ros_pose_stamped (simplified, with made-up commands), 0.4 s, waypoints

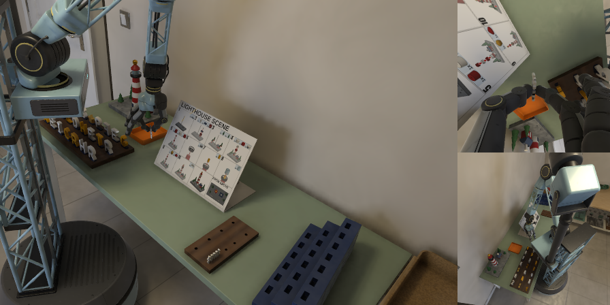R 406 104 162, -7 12 -99, -100 -2 7, 1, tips 0 -13 176, 30 95 176, 0 11 178, -30 96 176. Base. Camera 331 -1312 951, 24 81 -54, 97 -24 8
pose: {position: {x: 0.4061, y: 0.1035, z: 0.1624}, orientation: {x: -0.709, y: 0.701, z: 0.069, w: 0.019}}
gripper: {position: 0.0009}
thumb: {thumb_x: 0.0000, thumb_y: -0.0130, thumb_z: 0.1757}
index: {index_x: 0.0303, index_y: 0.0946, index_z: 0.1762}
middle: {middle_x: 0.0000, middle_y: 0.0112, middle_z: 0.1778}
ring: {ring_x: -0.0303, ring_y: 0.0956, ring_z: 0.1759}
base: {forward: 0.0000, left: 0.0000, turn_left: 0.000}

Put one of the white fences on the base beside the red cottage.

pose: {position: {x: 0.3744, y: 0.2497, z: 0.1546}, orientation: {x: -0.787, y: 0.612, z: 0.081, w: 0.017}}
gripper: {position: 0.0004}
thumb: {thumb_x: 0.0000, thumb_y: -0.0055, thumb_z: 0.1729}
index: {index_x: 0.0303, index_y: 0.0947, index_z: 0.1761}
middle: {middle_x: 0.0000, middle_y: 0.0000, middle_z: 0.1731}
ring: {ring_x: -0.0303, ring_y: 0.0952, ring_z: 0.1760}
base: {forward: 0.0000, left: 0.0001, turn_left: 0.000}
